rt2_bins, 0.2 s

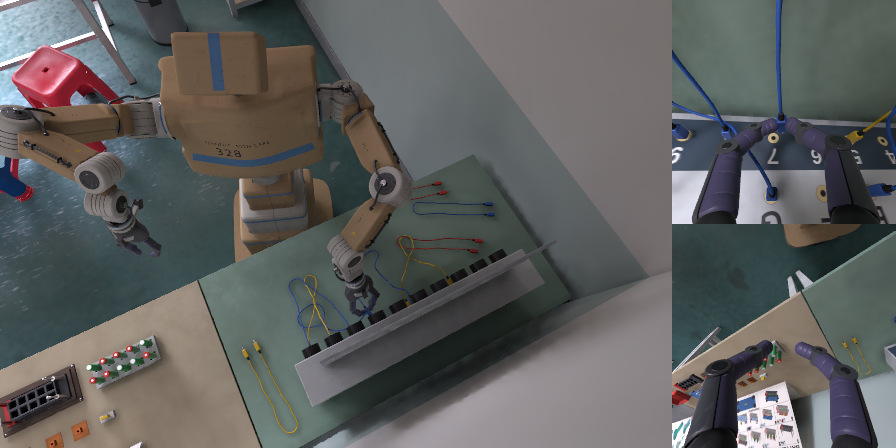R 370 -299 1083, 20 -5 -98, 26 97 0, 25, tips 0 -21 146, 0 21 146. L 551 298 855, 44 25 -87, -49 87 1, 6, tips 0 9 145, 0 -14 145. Base. Camera 730 169 2144, -34 4 -94, 11 99 1

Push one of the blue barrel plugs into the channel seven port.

0 128 128 128 128 128 128 204 128 128 128 128 128 128 133 126 124 128 127 107 255 128 128 128 128 128 128 128 128 128
